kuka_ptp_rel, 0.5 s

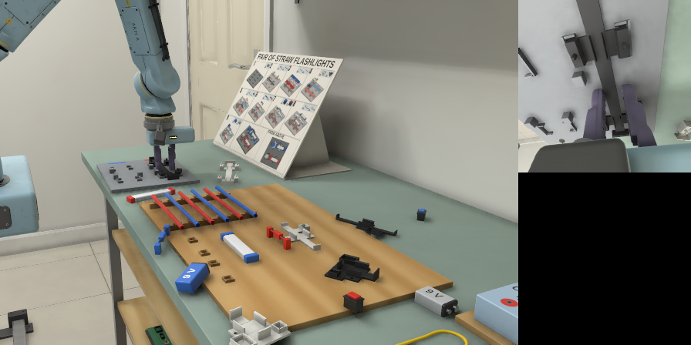R joints 3 38 14 126 -34 21 -58, 461 57 23, 0 0 -100, 100 -4 0, 19. Torso joints 526. Base. Camera 155 -1092 333, 42 87 -27, 90 -44 0

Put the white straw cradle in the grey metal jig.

PTP_REL {A1 1.28, A2 -1.95, A3 1.61, A4 0.31, A5 0.39, A6 2.15, A7 -1.39}
GRIP(19.0)
